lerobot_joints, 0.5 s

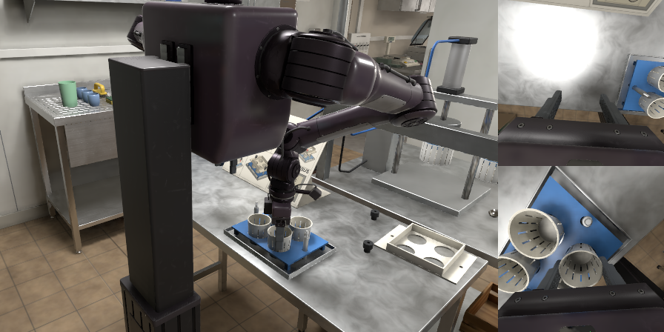R joints 76 7 -123 111 -62 -25 57, 242 -15 918, 1 -1 -100, -70 -71 0, 66. L joints 96 78 -125 132 -67 -18 -40, 291 293 1011, 0 0 -100, 1 -100 0, 70. Torso joints 909. Base. Camera -417 -620 1501, 61 69 -39, 76 -65 4
{"right_j1.pos": 76.3, "right_j2.pos": 7.1, "right_j3.pos": -123.2, "right_j4.pos": 111.3, "right_j5.pos": -61.9, "right_j6.pos": -25.4, "right_j7.pos": 56.7, "right_grip.pos": 60, "left_j1.pos": 95.9, "left_j2.pos": 78.5, "left_j3.pos": -125.0, "left_j4.pos": 132.0, "left_j5.pos": -66.5, "left_j6.pos": -18.4, "left_j7.pos": -39.9, "left_grip.pos": 63, "t1.pos": 909.0, "forward.pos": 0.0, "left.pos": 0.0, "turn_left.pos": 0.0}

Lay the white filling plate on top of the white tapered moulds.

{"right_j1.pos": 76.3, "right_j2.pos": 7.2, "right_j3.pos": -123.2, "right_j4.pos": 111.4, "right_j5.pos": -61.8, "right_j6.pos": -25.4, "right_j7.pos": 56.6, "right_grip.pos": 72, "left_j1.pos": 95.9, "left_j2.pos": 78.5, "left_j3.pos": -125.0, "left_j4.pos": 132.0, "left_j5.pos": -66.5, "left_j6.pos": -18.4, "left_j7.pos": -39.9, "left_grip.pos": 63, "t1.pos": 909.0, "forward.pos": 0.0, "left.pos": 0.2, "turn_left.pos": 0.0}
